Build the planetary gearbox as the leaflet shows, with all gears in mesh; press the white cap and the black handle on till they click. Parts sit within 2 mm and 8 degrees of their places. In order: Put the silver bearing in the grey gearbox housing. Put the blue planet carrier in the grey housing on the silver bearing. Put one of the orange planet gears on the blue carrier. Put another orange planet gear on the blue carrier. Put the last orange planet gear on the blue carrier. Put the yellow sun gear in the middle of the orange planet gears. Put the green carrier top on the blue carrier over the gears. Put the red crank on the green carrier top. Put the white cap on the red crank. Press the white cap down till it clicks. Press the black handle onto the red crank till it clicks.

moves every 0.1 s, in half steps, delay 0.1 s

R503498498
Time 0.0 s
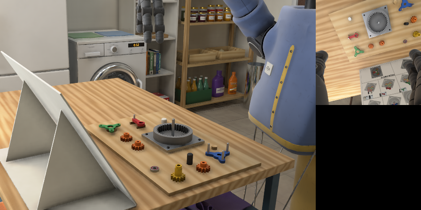C518 R491533513500600500521500402152t500408677i515590678m485590678e524451618

B500500505
B500500519
B500500536
B500500550
B500500561
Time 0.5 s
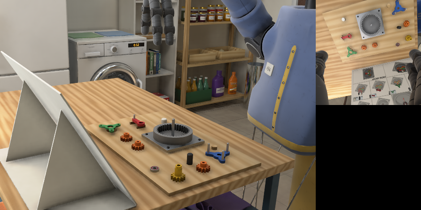C518 R497533502500600500528500404152t500408677i515590678m485590678e523452612

B500500565
B500500562
B500500555
B500500542
B500500523
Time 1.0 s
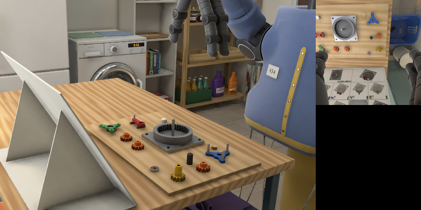C518 R521533472500600500548500412152t500408677i515590678m485590678e523451585

hold
hold
hold
hold
hold
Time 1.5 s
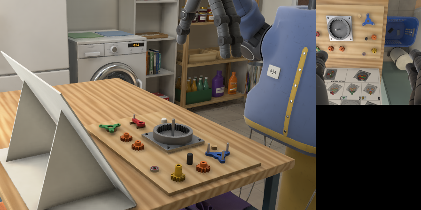C518 R524533469500600500551500414152t500408677i515590678m485590678e523451580

hold
hold
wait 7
R503484498t500504500i500496500m500496500e522486499
R498470497500502500500t500512500i500488500m500488500e544470500
R475464489500506500500e559466492
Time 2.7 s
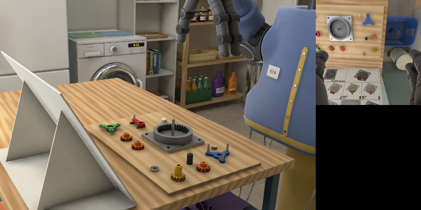C518 R524531469500600500550500414152t500411677i515588678m485588678e525450580

R447472481500510500500t500510499i500490499m500490499e559474480
R429486472500512500500t500508499i500490499m500490499e551488468
R425504470500514503500t500507500i500489500m500489500e533502464
R434538476500516503500t500506500i500488500m500488500e491522470
R448572483500518503500t500506500i500487500m500487500e449542480
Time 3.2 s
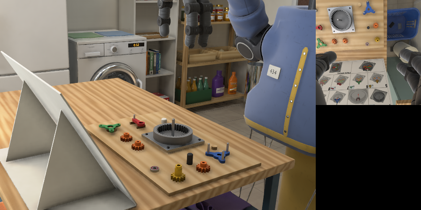C518 R508528463501600501541500409120t500426677i515569678m485569678e539444575

R457602489498524501500t500507500i500488500m500488500e419556489
R468618493498528501500t500508500i500488500m500488500e409564496
R483622497498528501500t500508500i500488500m500488500e410568498
R495622496498528501500t500509500i500488497m500488497e416570496
R499624498498528501500t500509500i500488492m500488492e424572493
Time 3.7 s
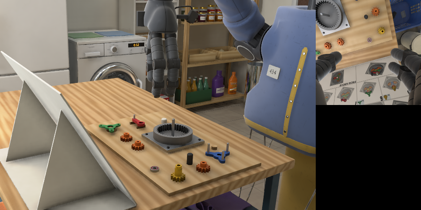C518 R498558461501600501519500402091t500437677i515551678m485551678e521458572

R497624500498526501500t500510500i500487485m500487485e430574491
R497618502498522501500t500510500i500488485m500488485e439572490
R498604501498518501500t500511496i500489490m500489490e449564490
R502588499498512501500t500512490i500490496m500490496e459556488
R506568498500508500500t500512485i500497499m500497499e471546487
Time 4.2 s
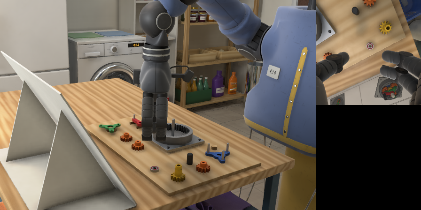C518 R497591461500600500497500400052t500455673i515530661m485530661e503478569

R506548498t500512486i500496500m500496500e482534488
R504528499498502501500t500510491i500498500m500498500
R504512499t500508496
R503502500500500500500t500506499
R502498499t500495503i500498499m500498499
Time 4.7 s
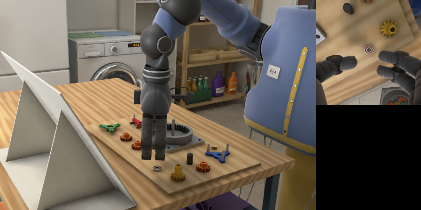C518 R497598461500600500495500400034t500470658i515526660m485526660e500482569

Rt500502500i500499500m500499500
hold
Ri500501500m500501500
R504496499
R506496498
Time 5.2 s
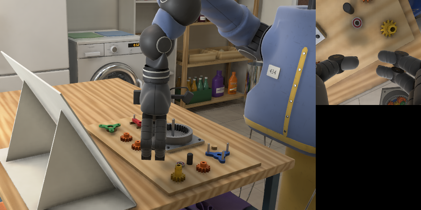C518 R497598461500600500495500400031t500472659i515526660m485526660e500483568

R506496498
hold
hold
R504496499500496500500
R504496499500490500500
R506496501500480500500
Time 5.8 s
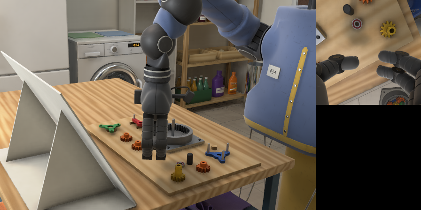C518 R498598460500600500496500400031t500472659i515526660m485526660e500482568

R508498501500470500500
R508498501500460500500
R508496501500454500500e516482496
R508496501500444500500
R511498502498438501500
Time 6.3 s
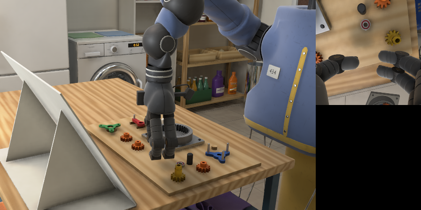C518 R499598461500600500526500403031t500472659i515526660m485526660e503479568

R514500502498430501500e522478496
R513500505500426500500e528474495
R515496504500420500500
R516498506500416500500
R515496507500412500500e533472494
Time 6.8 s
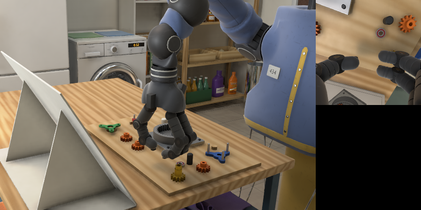C518 R502598462500600500580500440031t500472659i515526660m485526660e509471568

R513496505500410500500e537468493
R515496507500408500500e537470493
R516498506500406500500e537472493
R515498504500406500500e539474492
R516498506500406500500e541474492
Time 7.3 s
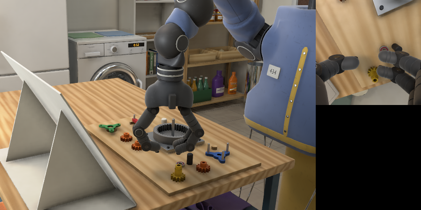C518 R505598463500600500598500521031t500472659i515526660m485526660e520462567

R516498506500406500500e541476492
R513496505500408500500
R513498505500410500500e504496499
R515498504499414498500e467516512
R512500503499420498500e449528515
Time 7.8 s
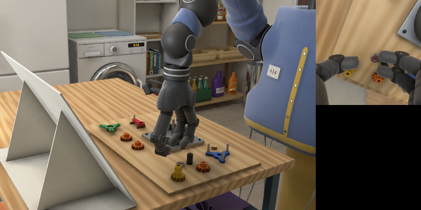C518 R509598465500600501547500588031t500472659i515526660m485526660e529456565

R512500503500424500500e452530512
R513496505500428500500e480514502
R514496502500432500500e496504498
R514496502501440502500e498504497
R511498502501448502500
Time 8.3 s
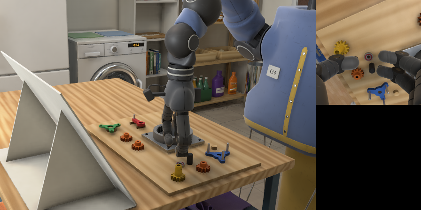C518 R512598466500600500474500597031t500472659i515526660m485526660e521460569

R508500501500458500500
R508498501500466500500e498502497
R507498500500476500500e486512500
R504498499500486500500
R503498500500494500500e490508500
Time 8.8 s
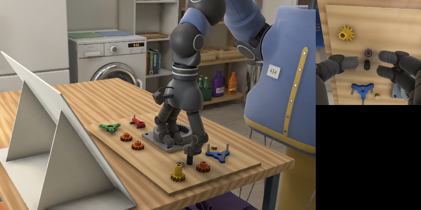C518 R514598466500600500446500584031t500472659i515526660m485526660e522459569

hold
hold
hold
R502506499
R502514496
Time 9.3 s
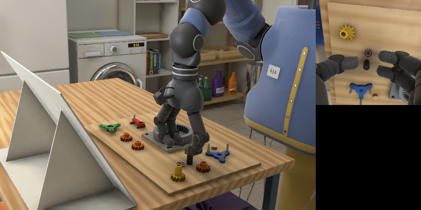C518 R514598466500600500443500582031t500472659i515526660m485526660e521460569

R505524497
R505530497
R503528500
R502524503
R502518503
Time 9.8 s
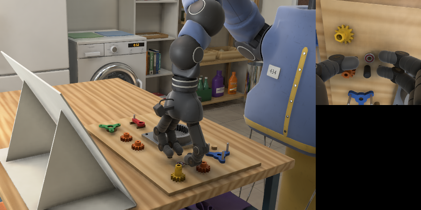C518 R514605466500600500443500582031t500472659i515526660m485526660e519464567

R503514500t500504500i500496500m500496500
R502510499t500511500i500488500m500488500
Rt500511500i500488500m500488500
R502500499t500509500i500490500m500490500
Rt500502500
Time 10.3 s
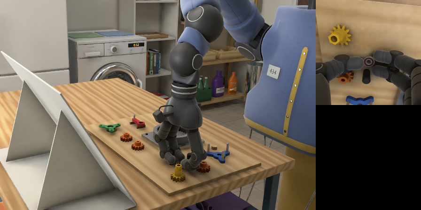C518 R514608466500600500443500582011t500482659i515516660m485516660e517466566

Rt500495500i500499500m500499500
Rt500498498i500498498m500498498
Rt500503497i500495497m500495497
Rt500507497i500494498m500494498
Rt500500501i500501501m500501501
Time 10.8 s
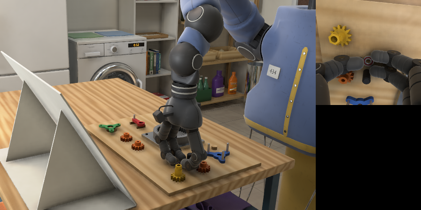C518 R514608466500600500443500582009t500481658i515513659m485513659e517466566

Rt500503500i500499500m500499500
Rt500505498i500497499m500498499
Rt500506497i500496498m500496498
hold
Rt500507497i500494498m500495498
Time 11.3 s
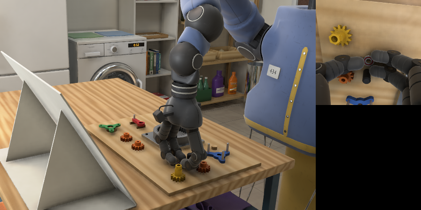C518 R514608466500600500443500582009t500481659i515513660m485513660e517466566

R503498500t500505498i500496498m500497499
R503488500
R504476502
R504454502
R502434503
R500412517
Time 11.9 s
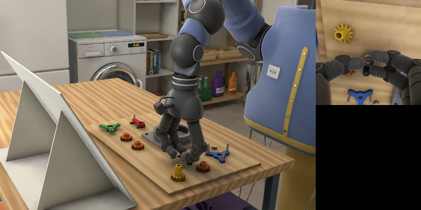C518 R514602466500600500443500582009t500482659i515513660m485513660e519463568

R500404537e519448558
R497412564499500498500e510446576
R493432583t500506497i500495498m500496498
R490460603t500507496i500494497m500495498
R490486613
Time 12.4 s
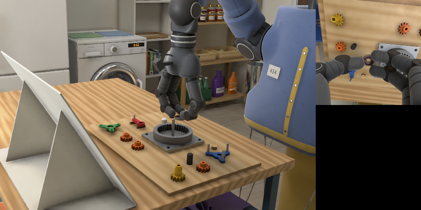C518 R513581482500600498443501582009t500482659i515513660m485513660e522449586

R491502607
R494510591502500499500e449512581
R499526560e446528551
R500540534502500499500e461528518
R505536511
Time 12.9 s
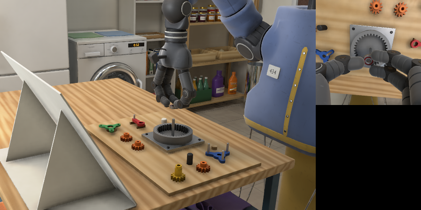C518 R510584505501600498443502582009t500482659i515513660m485513660e512448609

R508524501
R504512499
hold
hold
hold
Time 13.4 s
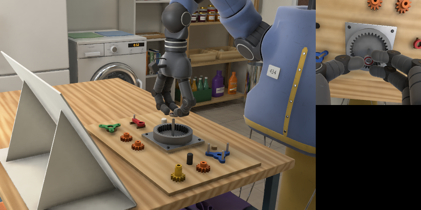C518 R511589506501600499443502582009t500482659i515513660m485513660e510451608

hold
R503500498501500502500
R503504498
R503506498
R504504499
R503502500
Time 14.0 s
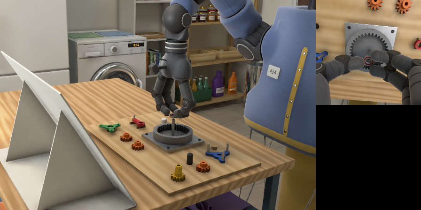C518 R511590505501600499443501582009t500482659i515513660m485513660e510451607

R503502500
hold
R503502498
hold
R502502499
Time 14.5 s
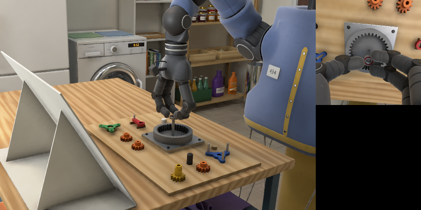C518 R511591506501600499443501582009t500482659i515513660m485513660e509452606

R503504500
R503508500
R502498499
hold
hold
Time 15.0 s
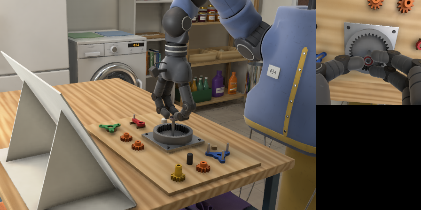C518 R511592505501600499443501582008t500481659i515513660m485512660e509452606

hold
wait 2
R503494500
R503490500
R504492502495500503500
R505496504490500507500
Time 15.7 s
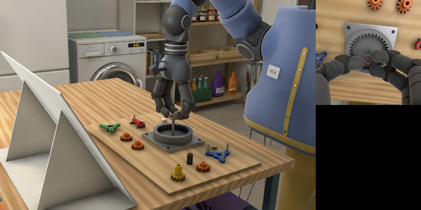C518 R511591506501600499443501582008t500481659i515513660m485512660e509452607

R503500505492500506500
Rt500505497i500496498m500497498
R503502498
R503502498
hold
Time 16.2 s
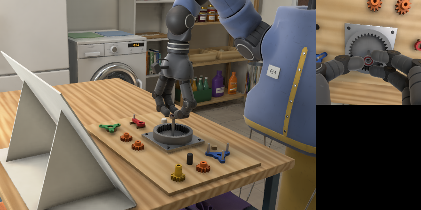C518 R511591506497600494443503582009t500481659i515513660m485512660e508451610

R503500500
R503502500
R502502499
R503504498
R502508499
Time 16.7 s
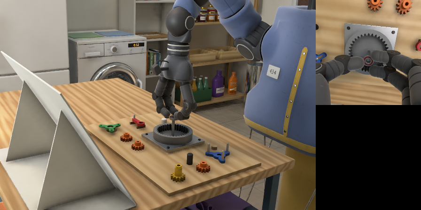C518 R511592506497600494443503582009t500481659i515513660m485512660e508452609

R503512500t500506497i500495498
R502512499
R502510499t500507496m500496498
R503508500i500495497
R503510500
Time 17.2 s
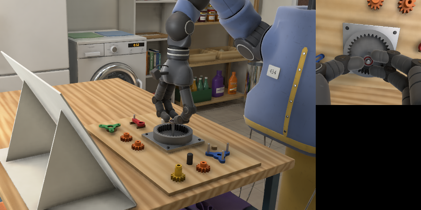C518 R511595506498600494443503582009t500481659i515513660m485512660e507453608

R503510500
R503508500
R504508499
R504510499
R502510499t500505497i500496498m500497499
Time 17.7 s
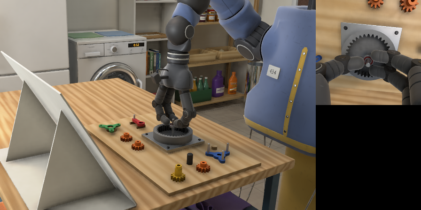C518 R511598506497600494443503582009t500481659i515513660m485512660e505455607

R503510500
R503510500
R502508499
R502506499t500506497m500497498
R503504500t500505497
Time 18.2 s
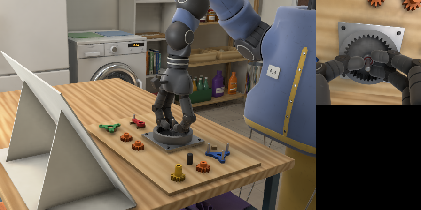C518 R511602506498600494443503582009t500481659i515513660m485512660e504457606

R504504499
R504504499
R503498500t500506497
hold
hold
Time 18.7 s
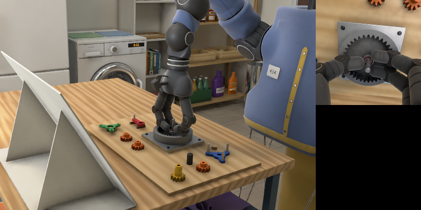C518 R511602506497600495443503582009t500482659i515513660m485512659e504457605

hold
hold
Rt500504498i500497499m500498499
Rt500501500i500499500m500499500
Rt500499500i500501500m500501500
Rt500497500i500503500m500503500
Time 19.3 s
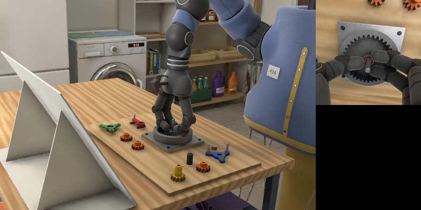C518 R511602506497600495443503582009t500481659i515513660m485512660e504457605

Rt500496500i500504500m500505500
R502498499t500495500i500506500m500507501
Rt500498500i500505500m500508501
Rm500507501
Rt500501499
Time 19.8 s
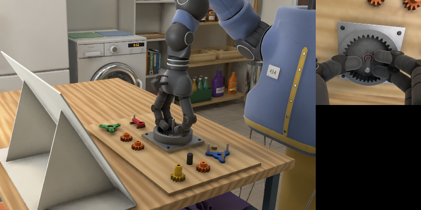C518 R511602506497600494443503582020t500477659i515519660m485519660e504457605

Rm500504501
R502496499
R503484498
R504468495
R510446490500506500500m500498500
R523432484502514499500t500495501i500506500m500503500
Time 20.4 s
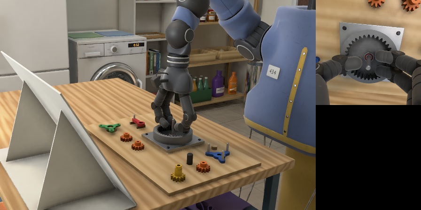C518 R511598505497600494444503582022t500478658i515520660m485523661e506454607

R548438463504522499500t500486501i500514500m500511500e534478476
R573452438503530498500t500484506i500518506m500516506e540484442
R591472418505536497500t500487506
R593488414505538497500t500493505
R584502422503534498500
